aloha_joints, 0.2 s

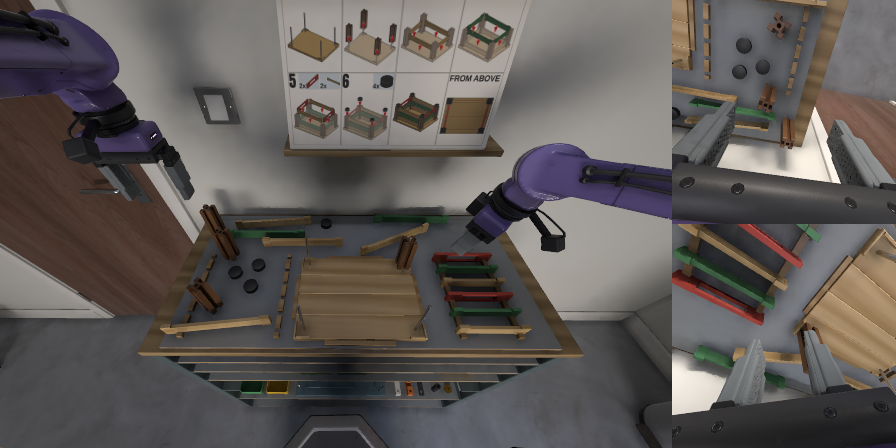R joints 167 51 15 117 -33 -71 7, 463 -287 181, 16 15 -98, -68 74 0, 41. L joints 166 -1 -14 90 32 -91 13, 492 324 306, 0 0 -100, 0 100 0, 94. Torso joints 755. Base. Camera 130 -1 592, 69 -1 -72, -1 -100 0
[2.892, -0.026, -0.241, 1.573, 0.558, -1.589, 0.223, 1.00, 2.918, 0.890, 0.262, 2.045, -0.582, -1.237, 0.129, 0.44, 0.755, 0.000, 0.000, 0.000]

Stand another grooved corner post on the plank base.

[2.892, -0.026, -0.241, 1.573, 0.558, -1.589, 0.223, 1.00, 2.889, 0.936, 0.273, 1.995, -0.557, -1.354, -0.053, 0.41, 0.755, 0.000, 0.000, 0.000]
